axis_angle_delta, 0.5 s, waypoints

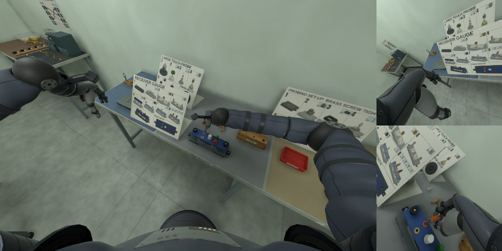R 584 -107 138, 5 4 -100, 100 -1 5, 5, tips 15 36 124, 25 58 126, 6 54 125, -10 43 56, -22 42 51. L 518 360 333, 0 0 -100, -99 -17 0, 73, tips 15 -3 125, 24 -91 126, 6 -91 126, -10 -40 66, -21 -39 59. Base. Head 0 50. Camera 127 0 679, 64 0 -77, 0 -100 0

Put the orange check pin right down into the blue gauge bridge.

right position: -0.1 0.1 -1.1; gripper: 0.0; thumb: 0.5 1.6 -0.5; index: -0.4 -1.7 -0.7; middle: 0.0 -0.1 0.0; ring: 0.0 -0.1 0.0; little: 0.0 0.0 0.0
left position: 0.0 0.0 0.0; thumb: 0.0 0.0 0.0; index: 0.0 -0.1 0.0; middle: 0.0 -0.1 0.0; little: 0.0 0.0 0.0
base: 0.0 0.0 0.0
head: 0.7 -0.1
